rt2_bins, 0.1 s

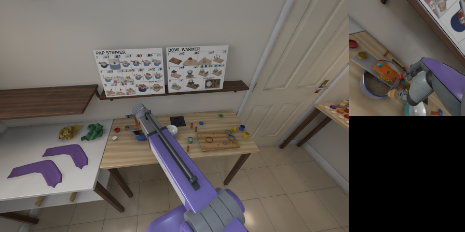R 739 35 195, -2 -5 -100, 94 -34 0, 33, tips 15 24 121, 23 72 123, 6 72 123, -8 31 78, -18 32 70. Base. Camera 31 136 892, 66 -31 -69, -43 -90 0

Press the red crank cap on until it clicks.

0 128 128 128 128 128 128 165 128 128 128 128 128 128 128 128 128 128 128 128 128 128 128 128 128 128
